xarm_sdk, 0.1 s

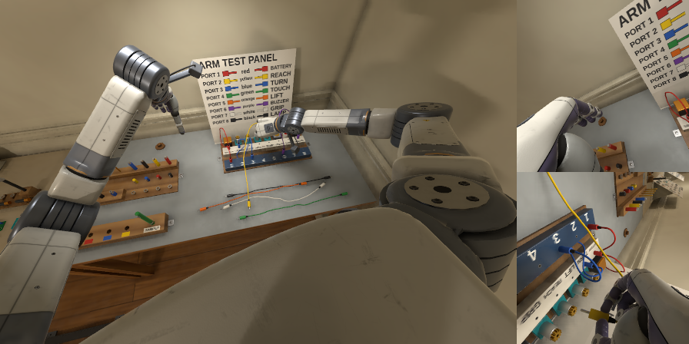R 627 -336 153, 66 -32 -67, 29 94 -17, 1, tips 17 34 106, 18 57 108, 6 45 63, -10 43 56, -22 42 51. L 625 -13 356, 0 0 -100, -100 0 0, 96, tips 15 12 123, 21 -106 124, 4 -106 125, -13 -107 122, -28 -104 102. Base. Camera 112 -32 740, 48 -25 -84, -46 -89 0
right.set_servo_cartesian([626.5, -335.5, 152.7, -165.9, 45.9, 173.2])
right.set_gripper_position(13)
right.move_thumb(16.8, 34.5, 106.0)
right.move_index(18.5, 56.8, 107.8)
right.move_middle(6.3, 45.2, 63.1)
right.move_ring(-9.8, 42.8, 56.3)
right.move_little(-21.8, 41.8, 51.3)
left.set_servo_cartesian([624.8, -13.0, 355.7, -180.0, 0.0, -90.0])
left.set_gripper_position(850)
left.move_thumb(15.1, 12.0, 123.1)
left.move_index(21.1, -105.6, 124.2)
left.move_middle(4.0, -106.2, 125.3)
left.move_ring(-12.5, -106.9, 121.5)
left.move_little(-28.1, -104.4, 102.2)
base.move(0.0, 0.0, 0.0)

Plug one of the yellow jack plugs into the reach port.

right.set_servo_cartesian([657.3, -326.9, 123.6, -176.2, 55.9, 163.7])
right.set_gripper_position(0)
right.move_thumb(18.1, 39.6, 103.8)
right.move_index(19.6, 51.2, 104.5)
right.move_middle(6.3, 45.1, 63.3)
right.move_ring(-9.9, 42.2, 56.7)
right.move_little(-21.4, 41.8, 51.3)
left.set_servo_cartesian([624.9, -13.1, 355.6, -180.0, 0.0, -90.0])
base.move(0.0, 0.1, 0.0)
